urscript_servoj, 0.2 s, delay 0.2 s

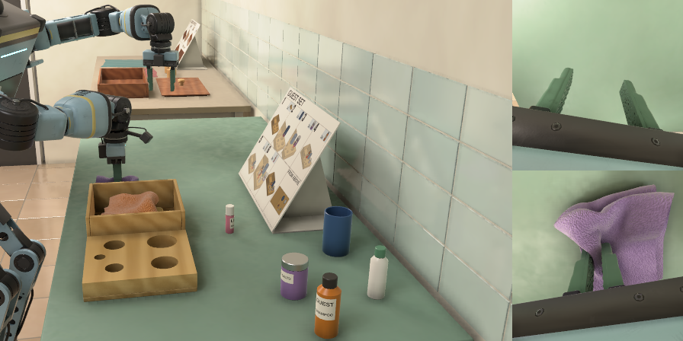R joints 96 36 -85 103 73 -87 53, 480 -151 825, 0 0 -100, 24 -97 0, 12. L joints 127 52 -96 98 -82 93 -44, 518 298 1004, -1 1 -100, 100 0 -1, 61. Torso joints 418. Base. Camera 905 -1647 1391, -3 94 -33, 100 4 2
servoj([1.6710, 0.6229, -1.4789, 1.7945, 1.2737, -1.5210, 0.9196]) # right
rq_move(228) # right
servoj([2.2243, 0.9079, -1.6737, 1.7108, -1.4329, 1.6241, -0.7724]) # left
rq_move(113) # left
set_torso([0.418])
set_base([0.000, 0.000, 0.0000])

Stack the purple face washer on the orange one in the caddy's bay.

servoj([1.7003, 0.6425, -1.4520, 1.8194, 1.3091, -1.5587, 0.9169]) # right
rq_move(241) # right
servoj([2.2250, 0.9088, -1.6733, 1.7116, -1.4324, 1.6242, -0.7724]) # left
set_base([0.000, 0.000, 0.0001])
